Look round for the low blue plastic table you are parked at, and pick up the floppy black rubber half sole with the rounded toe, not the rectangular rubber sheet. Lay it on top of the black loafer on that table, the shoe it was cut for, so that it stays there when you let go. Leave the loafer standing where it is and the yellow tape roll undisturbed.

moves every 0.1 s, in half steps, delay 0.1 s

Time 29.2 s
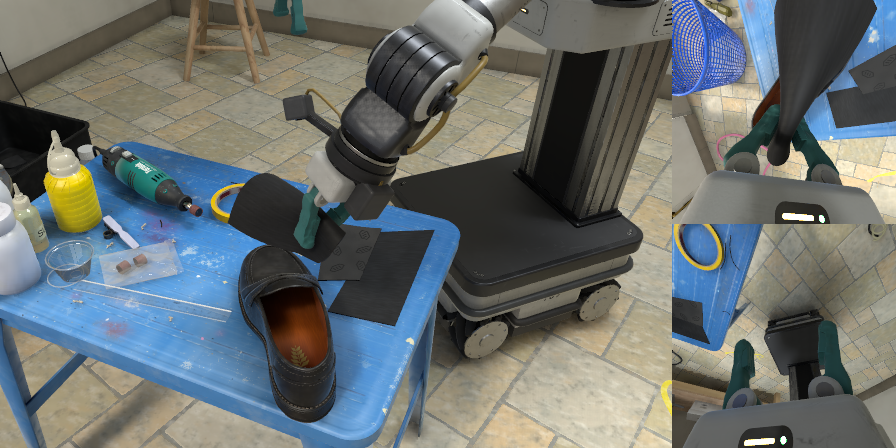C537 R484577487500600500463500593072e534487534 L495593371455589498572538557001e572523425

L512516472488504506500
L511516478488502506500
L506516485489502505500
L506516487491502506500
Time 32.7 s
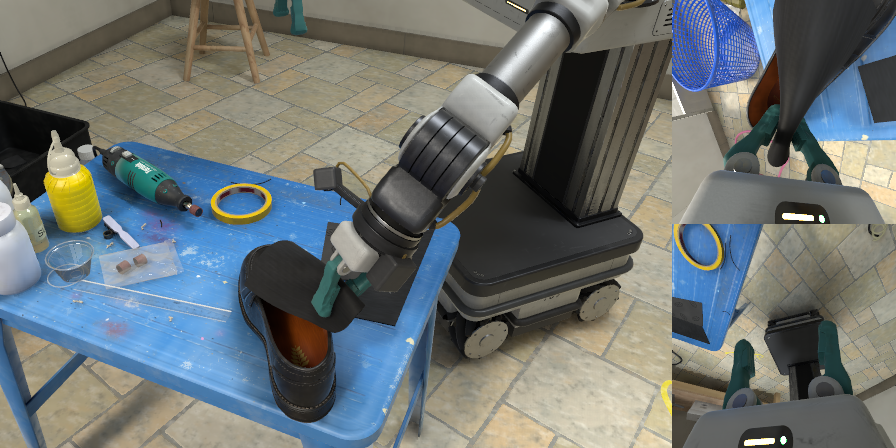C537 R484577487500600500463500593072e534487535 L500608362448585488571550549001e575533422

L500496503500500500509
hold
hold
hold
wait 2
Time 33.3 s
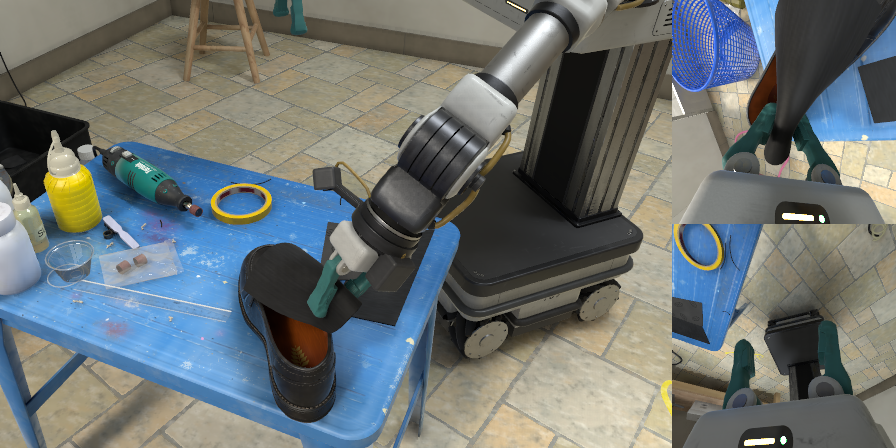C537 R484577487500600500463500593072e534487534 L499607362449585488571550549011e575533422

hold
L502496501500500500510
hold
hold
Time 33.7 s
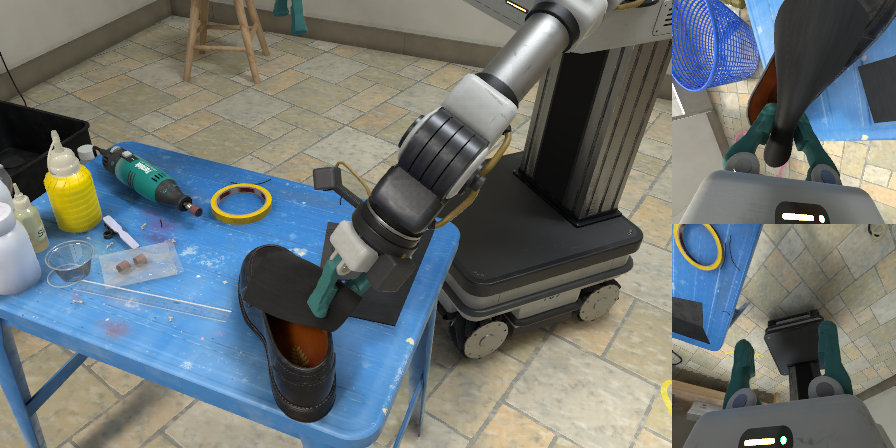C537 R484577487500600500463500593072e534487535 L500607362449585488571550549011e575533422

hold
hold
hold
L500498503500500500509
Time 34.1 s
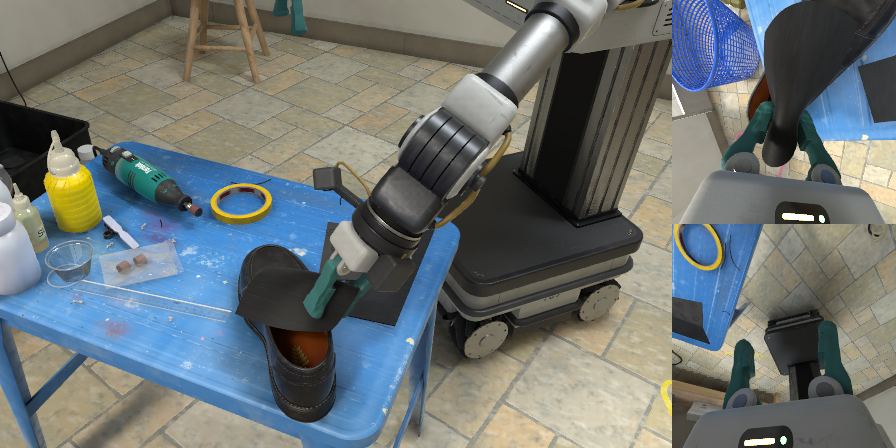C537 R484577487500600500463500593072e534487535 L500607362449585488571550549021e575533422

hold
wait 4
L503496502500500500509
L502498501
hold
